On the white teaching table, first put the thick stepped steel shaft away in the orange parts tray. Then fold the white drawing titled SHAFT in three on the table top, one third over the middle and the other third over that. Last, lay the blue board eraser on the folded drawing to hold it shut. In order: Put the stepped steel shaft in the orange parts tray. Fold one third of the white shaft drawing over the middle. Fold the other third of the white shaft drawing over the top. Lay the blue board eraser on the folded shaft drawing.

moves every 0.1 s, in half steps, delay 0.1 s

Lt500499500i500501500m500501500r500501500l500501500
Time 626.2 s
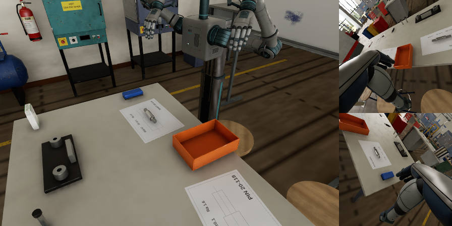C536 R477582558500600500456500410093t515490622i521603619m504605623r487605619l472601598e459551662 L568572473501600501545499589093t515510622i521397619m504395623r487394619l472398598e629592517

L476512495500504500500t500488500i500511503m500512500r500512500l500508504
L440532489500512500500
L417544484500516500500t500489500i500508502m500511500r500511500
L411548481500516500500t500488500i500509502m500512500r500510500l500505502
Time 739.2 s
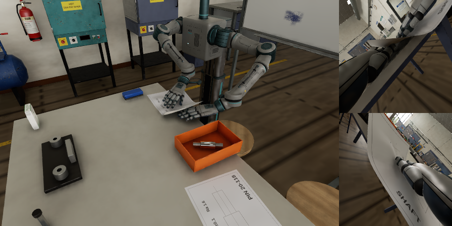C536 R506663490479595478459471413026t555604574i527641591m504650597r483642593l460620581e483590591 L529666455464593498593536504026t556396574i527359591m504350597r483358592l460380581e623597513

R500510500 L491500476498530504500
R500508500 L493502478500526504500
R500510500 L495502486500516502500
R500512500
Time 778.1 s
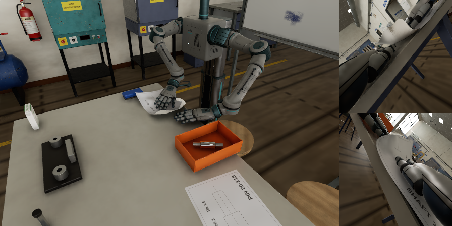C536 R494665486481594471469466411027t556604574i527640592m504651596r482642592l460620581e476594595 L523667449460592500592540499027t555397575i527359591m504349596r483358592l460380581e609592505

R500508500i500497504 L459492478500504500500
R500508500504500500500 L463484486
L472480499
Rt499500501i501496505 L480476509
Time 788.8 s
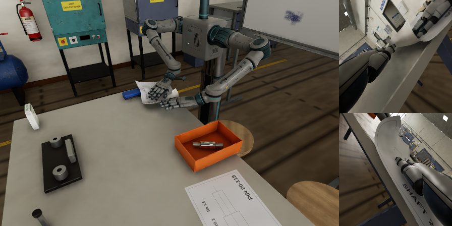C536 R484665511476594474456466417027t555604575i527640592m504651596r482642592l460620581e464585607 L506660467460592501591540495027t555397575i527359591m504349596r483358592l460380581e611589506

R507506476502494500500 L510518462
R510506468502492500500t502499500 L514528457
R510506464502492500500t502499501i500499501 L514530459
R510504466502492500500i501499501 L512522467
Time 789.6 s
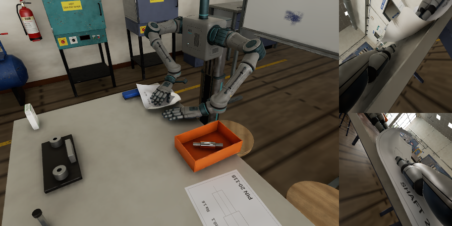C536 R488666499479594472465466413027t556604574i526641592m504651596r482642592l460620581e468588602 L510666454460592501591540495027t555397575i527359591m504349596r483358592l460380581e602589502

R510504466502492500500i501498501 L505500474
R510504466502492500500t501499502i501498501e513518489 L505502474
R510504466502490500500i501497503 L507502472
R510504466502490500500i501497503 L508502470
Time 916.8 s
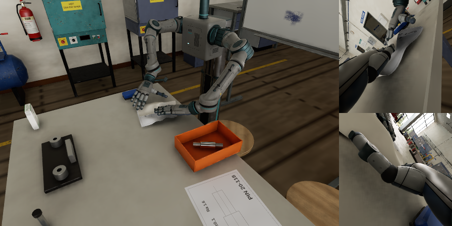C536 R461660490477596482481477405093t621527539i524631602m504639608r482642592l461620581e469585601 L500662453465594501588533465027t555396574i527359591m505349596r482358592l461380581e586588499

L502512504
hold
hold
hold
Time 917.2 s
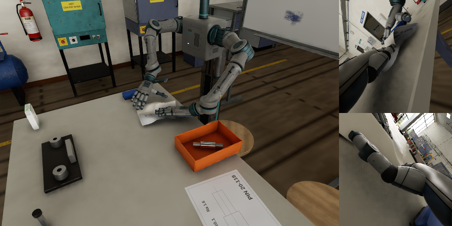C536 R461660490477596482481477405093t621527539i523631602m504639608r482642592l461620581e469585601 L501665454465594501588533465027t555396574i527359591m504349596r482358592l461380581e586589499

L500500496
L499492488
L499484480
L499480478
L501478476
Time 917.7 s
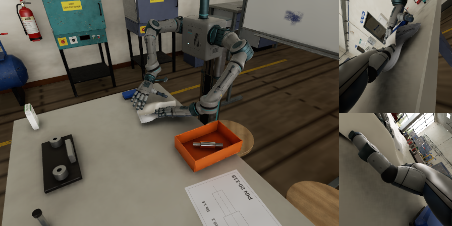C536 R461660489477596482481477405093t621527539i524631602m504639608r482642592l461620581e469585601 L501663451465594501588533465027t555396574i527359591m505349596r482358592l461380581e585589499

L501474476
L503472478
L503468480
L505464484
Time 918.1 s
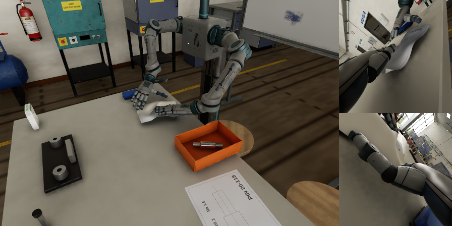C536 R461660489477596482481477405093t621527539i524631602m504639608r482642592l461620581e469585601 L502657447465594501588533465027t555396574i527359591m505349596r482358592l461380581e583588499

L508458490496500496500
L514452497493500490500
L516450507489500487500
L519454519487502485500
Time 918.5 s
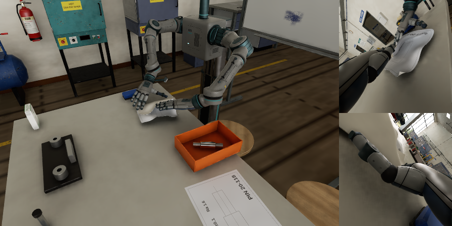C536 R461660489477596482481477405093t621527539i523631602m504639608r482642592l461620581e469585601 L504647444469595499589529464027t555396574i527359591m505349596r482358592l461380581e585583499

L524468531487502481500
L528480539489500481500
L528488545489498481500
L526492547489498481500
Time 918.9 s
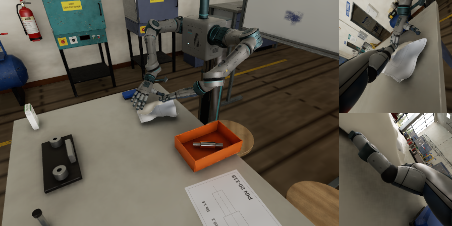C536 R461660490477596482481477405093t621527539i524631602m504639608r482642592l461620581e469585601 L510640450481598489591514462027t555396574i527359591m505349596r482358592l461380581e597575503

L526492549489500481500
L526492545489500481500
L517494527
hold
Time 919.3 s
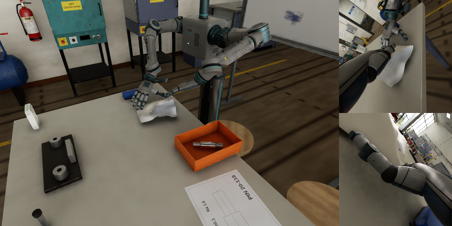C536 R461660490477596482481477405093t621527539i523631602m504639608r482642592l461620581e469585601 L516638460494598480593498463027t555396574i527359591m505349596r482358592l461380581e607570508

hold
hold
hold
hold
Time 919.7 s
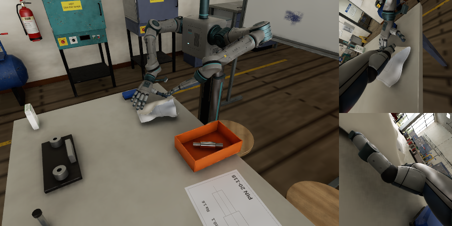C536 R461660490477596482481477405093t621527539i524631602m504639608r482642592l461620581e469585601 L517637462496598480593496463027t555396574i527359591m505349596r482358592l461380581e608569508

hold
L498500498
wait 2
L498502498
hold
L498510500500500498500
L496524506
L496536508
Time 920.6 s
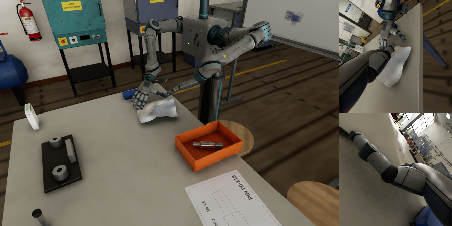C536 R461660490477596482481477405093t621527539i524631602m504639608r482642592l461620581e469585601 L517638462496598480593496462027t555396574i527359591m505349596r482358592l461380581e607569508

L500538506
L502536504
L502534504
L502530504
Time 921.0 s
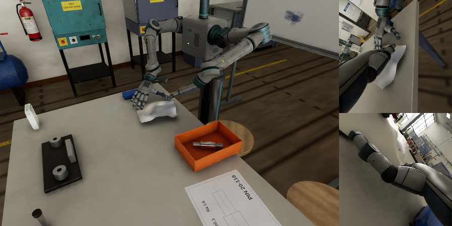C536 R461660490477596482481477405093t621527539i524631602m504639608r482642592l461620581e469585601 L517646463497598480593495462027t555396574i527359591m505349596r482358592l461380581e606571507

L504528504
L504526504
L504522506
L504522506
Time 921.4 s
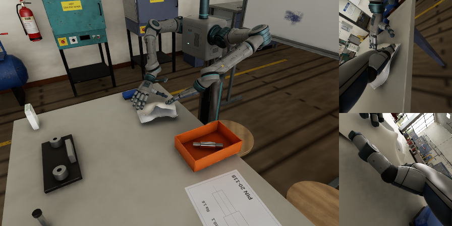C536 R461660490477596482481477405093t621527539i524631602m504639608r482642592l461620581e469585601 L518652464496598480593496462027t555396574i527359591m505349596r482358592l461380581e607573507

L506520506
L504516506
L500508502
hold
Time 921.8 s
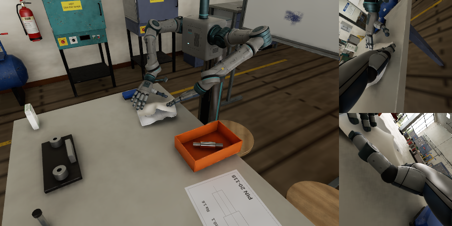C536 R461660490477596482481477405093t621527539i524631602m504639608r482642592l461620581e469585601 L519656466496598480593496462027t555396574i527359591m505349596r482358592l461380581e608575507

hold
hold
hold
L500506498
L500512498
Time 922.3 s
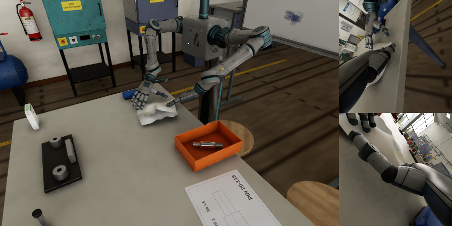C536 R461660490477596482481477405093t621527539i524631602m504639608r482642592l461620581e469585601 L519656466496598480593496462027t555396574i527359591m505349596r482357592l461380581e608575507

L500512498
L498510498
L498508498
L500506500m500501501
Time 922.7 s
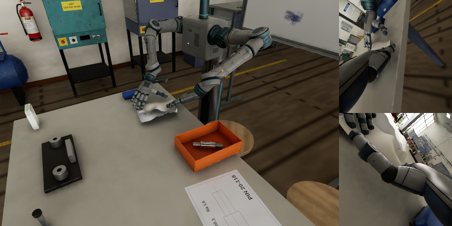C536 R461660490477596482481477405093t621527539i524631602m504639608r482642592l461620581e469585601 L519658466496598480593496462027t555396574i527359591m504348595r482358592l461380581e608576506

L500506500m500502501
Lm500503503
Lm501504504
Lm501504505
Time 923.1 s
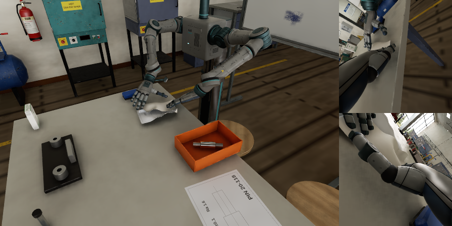C536 R461660490477596482481477405093t621527539i524631602m504639608r482642592l461620581e469585601 L519658466496598480592496462027t555396574i527359591m504349594r482358592l461380581e608576506

Li501501500m501504505
Li501501500m501504505
hold
L500506498i500503501m501504505
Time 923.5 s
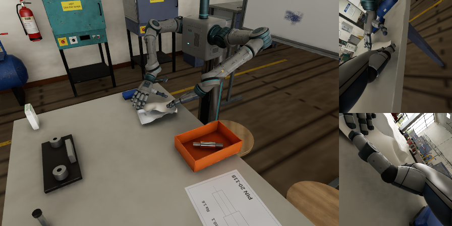C536 R461660490477596482481477405093t621527539i524631602m504639608r482642592l461620581e469585601 L519658466495598480592497462027t555396574i527359591m504350596r482358592l461380581e608576506

L500508498
Li500502503m500504505
L502510498i501501502
R500504502 Lm500504505
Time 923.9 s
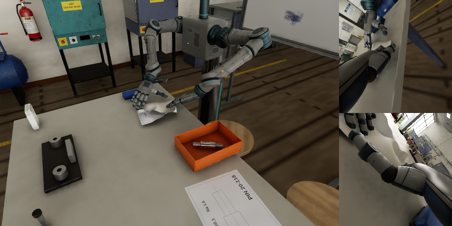C536 R461660490477596482481477405093t621527539i524631602m504639608r482642592l461620581e469585601 L519658466495598480593497462026t555396574i527360591m505350596r482358592l461380581e608576506

R500500500 Li500502503
R500494500 Lm500505506
R502486500 Li500502504
R500478500
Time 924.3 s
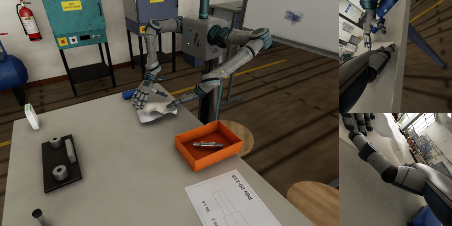C536 R461658490477596483481478404091t621527539i524629604m504637609r482642592l461620581e469584601 L519658466495598480592497462026t555396574i527360592m505350596r482358592l461380581e608577506

R500472498 Lm500505506
R500472498
R498476498
R498484500 Li500502502
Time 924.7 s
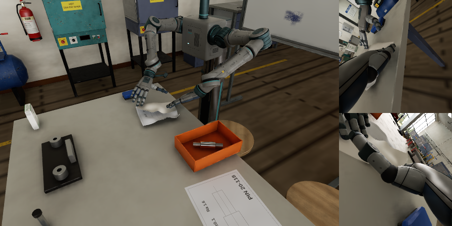C536 R462653490477596483481479404091t621527539i524628605m504637609r482642592l461620581e469580602 L519658466494598480592498462026t555396574i527360593m504350597r482358592l461380581e608577506

Li500502501
Li500502501
hold
L500502498500500500500i500502501
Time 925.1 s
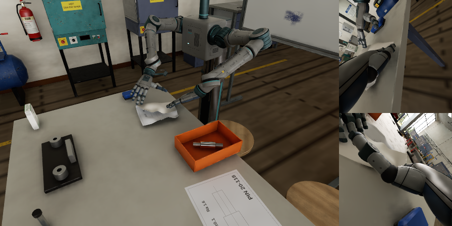C536 R461651490477596483481479404091t621527539i524628605m504637609r482642592l461620581e469579603 L519658466494598480592498462026t555396574i527360593m504350597r482358592l461380581e608577506

Lm501505505
Li501500500
L500502500i500498499m501503503
Lm501503502
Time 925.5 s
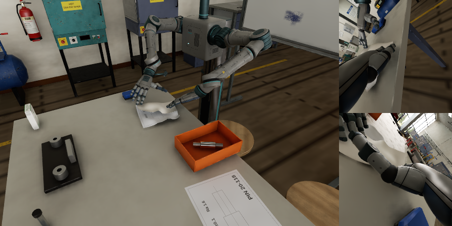C536 R461651490477596483481479404091t621527539i524628605m504637609r482642592l461620581e469579603 L518658466493598481592499462024t555396574i527362593m504352599r482358592l461380581e609578506

Lm501502502
hold
Li500499499
R500500500 Li500501500m501501502
Rt498511506i502509491m500510491 Li500501500
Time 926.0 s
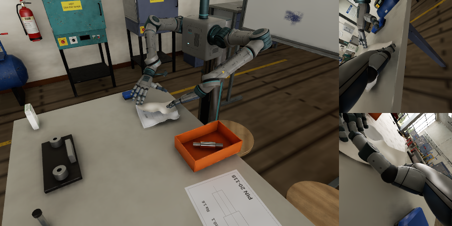C536 R461651490477596483481479404091t621527539i524628605m504637609r482642592l461620581e469579603 L519658466494598481593498462025t555396574i527359592m504352598r482358592l461380581e609577506

Rt486537521i503513486 Lm501501501
Rt466558530m500509491
Rt441563528m500505494 Li500500501m501501501
Rt447545517
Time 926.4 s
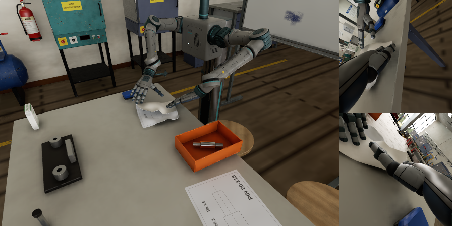C536 R461651490477596483481479404058t603571562i527640593m504647600r482642592l461620581e469579603 L518658466494598481593498462025t555396574i527360592m504351597r482358592l461380581e609577506

Rt468521506 Li500499500
hold
Rt493503501
hold
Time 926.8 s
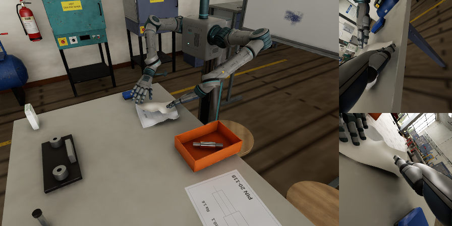C536 R461651490477596483481479404028t561602574i527641592m504650597r482642592l461620581e469579603 L519658466494598480593498462026t555396574i527360592m505351597r482358592l461380581e608577506

Lm500501501
L500504500
Rt501500500 L500506500
Rt501500500 L500506502
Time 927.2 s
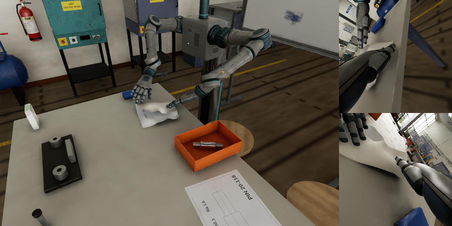C536 R461651490477596483481479404027t556604574i527641592m504650597r482642592l461620581e469579603 L518659466494598480592498462026t555396574i526359592m504350596r482358592l461380581e608577506

L500506508500498498500
L497506518500494498500
Rt499500500 L497506526500492498500i501501501m501502503
L496504530500490498500
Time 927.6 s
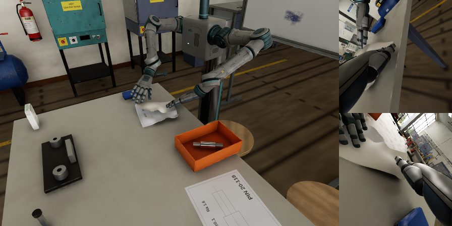C536 R461651490477596483481479404027t557604574i527641592m504650597r482642592l461620581e469579603 L518659469494598481594499465027t555396574i526359591m504349595r482358592l461380581e609577507

L498504530500490496500i502501501m502503504
L498504532498490496500i502502501
L496504532498490496500
L496504532500490496500i502502502m501504505
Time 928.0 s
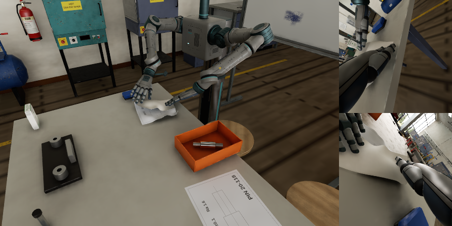C536 R461651490477596483481479404027t556604574i527641592m504650597r482642592l461620581e469579603 L517659475495598480596499473027t555396574i526359591m504349595r482358592l461380581e610572508

L498506532500490496500i501502502
L498506532500490496500i501503503m501504505
L498506530500490496500i501502503
L499506520m502505505
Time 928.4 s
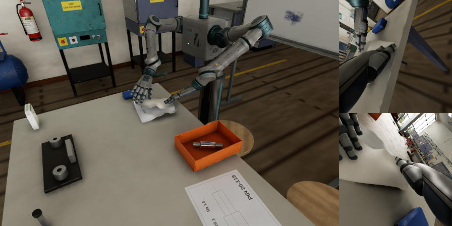C536 R461651490477596483481479404027t556604574i527641592m504650597r482642592l461620581e469579603 L516659481497598480598499481026t555396574i526360592m504349596r482358592l461380581e607564510

Li502501502
L504508502500500496500m502505505
hold
L502506500i501502503
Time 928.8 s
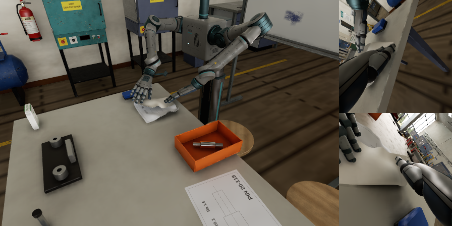C536 R461651490477596483481479404027t556604574i527641592m504650597r482642592l461620581e469579603 L516659483497598480598500483027t555396574i527359591m504350596r482358592l461380581e606561511

Lm502505506
R506502498496504500500
R520506495492508498500 Lm502505506
R530510494488512495500 Li501501501
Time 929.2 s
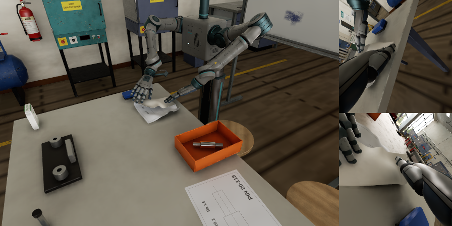C536 R463651490477596482479477405027t556604574i527641592m504650597r482642592l461620581e469578603 L516659483496598480598500482026t555396574i527360592m504350596r482358592l461380581e606561511

R534512494486514495500 Li501501501m502505506
R534512494486514495500
R534512494486514495500 Li501502502
R528514495488512495500 Li501503503
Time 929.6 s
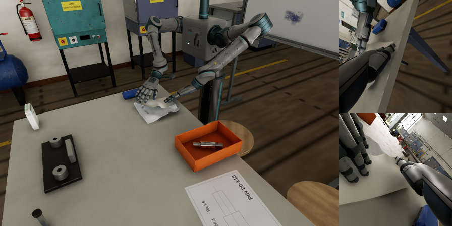C536 R470653489479594474468468411027t556604574i527641592m504650597r482642592l461620581e470580601 L516659483496598480598500482026t555396574i527359592m504350597r482358592l461380581e606561511

R522520497490508497500
R514524499 Li500503502
R508526500498502500500
R502524502
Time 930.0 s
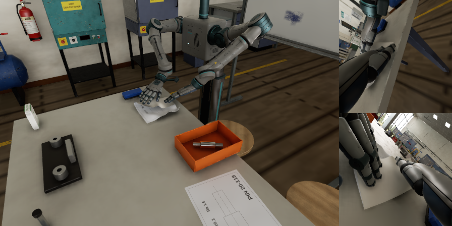C536 R475657488479593470463464415027t556604574i527641592m504650597r482642592l461620581e472583599 L516659483496598480598500482026t555396574i527360592m504350597r482358592l461380581e606561511

R500524502 Li500503504
R498522502
R500520504 Li500503505
R500516504 Li500502503m503505506
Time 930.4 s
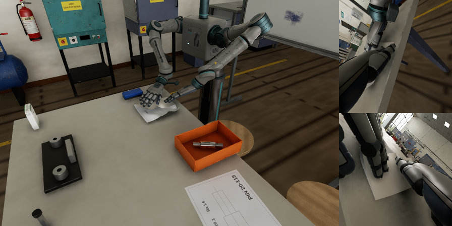C536 R475662489479593470462464415027t556604574i527641592m504650597r482642592l461620581e472585599 L516659483496598480598500482026t555396574i527361593m504350597r482358592l461380581e606561511

hold
Li500502502
Li499501502
Rt499500501
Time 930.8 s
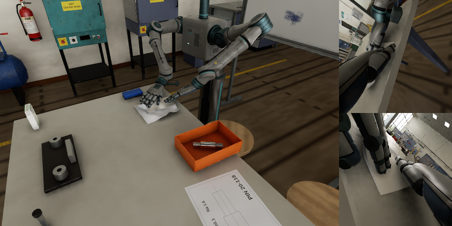C536 R475663489479593470462463415027t556604574i527641592m504650596r482642592l461620581e472586599 L516659483496598480598500482026t555396574i527361593m504350597r482358592l461380581e606561511

hold
R498502498 Li499501501m503505505
R494502496500498500500
R492502494
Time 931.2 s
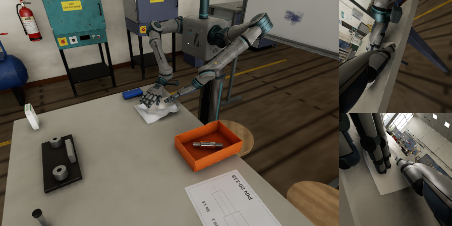C536 R475663489479593470463463415027t555604575i527641592m504650596r482642592l461620581e472586599 L516659484496598480598500482026t555396574i527360593m504350597r482358592l461380581e606562511

R488502491500498500500
R490502492t501500500 Li500501501
R490502494502498498500
R490502494502496498500m499500501 Li500501500
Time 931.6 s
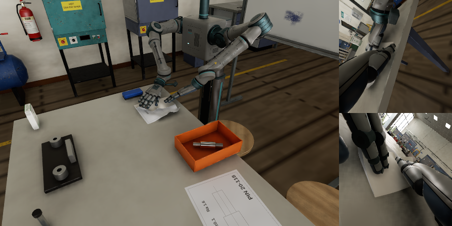C536 R473664488479593469464464414027t556604575i527641592m505650596r482642592l461620581e472587599 L516659483496598480598500482026t555396574i527360592m504350597r482358592l461380581e606561511

R490502492500496500500 Li500501500
R488504491t500500499 Lm503506506
R490506492 Li500502500
R492506492t499500500m499500499
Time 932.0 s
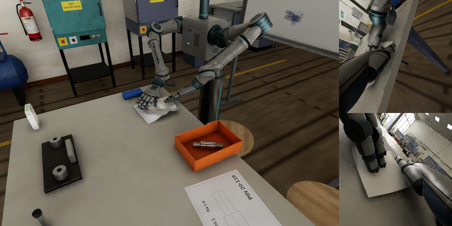C536 R471664486480593469466464413027t556604574i527641592m505650597r482642592l461620581e472588599 L516659483496598480598500482026t555396574i527360591m504350596r482358592l461380581e606561511

R494504494 Li500503502
Rm499501499 Li500503503
Li500502503
Lm503505507
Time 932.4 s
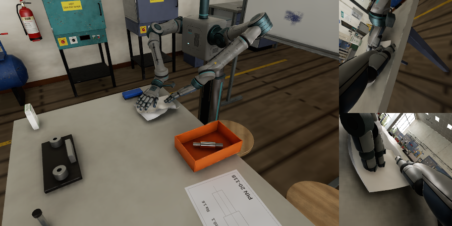C536 R470664485480593469466464413027t556604574i527641592m504650596r482642592l461620581e472589598 L516659483496598480598500482025t555396574i526361591m505350596r482358592l461380581e606561511

Li500502503
Li500503505
Lm502505506
R500502500500498500500 Lm502504504
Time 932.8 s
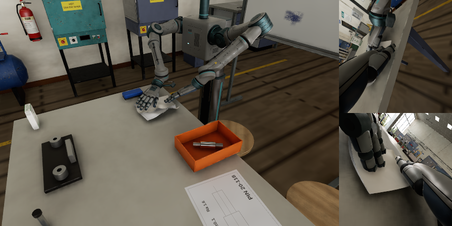C536 R470664485480593469466464413027t555604574i527641592m504651596r482642592l461620581e472589598 L516659483496598480598500482025t555396574i526361593m505350598r482358592l461380581e606561511

R506502504 Li500501501
R510502506
R510502506 Li500500501m502503503
R508502504
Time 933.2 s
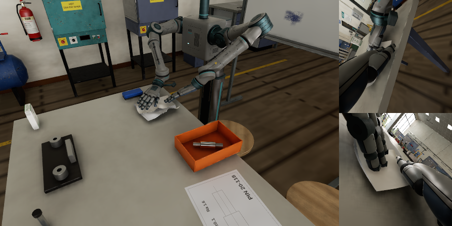C536 R472664487480593469466464413027t555604574i527641592m504651596r482642592l461620581e472589599 L516659483496598480598501482026t555396574i526361593m505350598r482358592l461380581e606562511

R506508504 Li501501501m502503503
R502510502e496512502 Lm502504503
R500512500
R500512500m501500500 Li500501501m502505504
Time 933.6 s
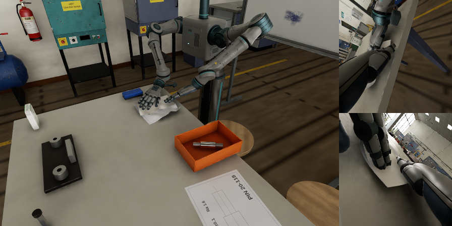C536 R473665487480593469466464413027t555604574i527641592m504651596r482643592l460620581e471589599 L516659483496598480598500482026t555396574i527360592m505350596r482358592l461380581e606562511

Lm502505505
R500508500502500498500t501499501m501499501 Lm501506506
Rt502499501
Rm501498502l500500501 Lm501506507
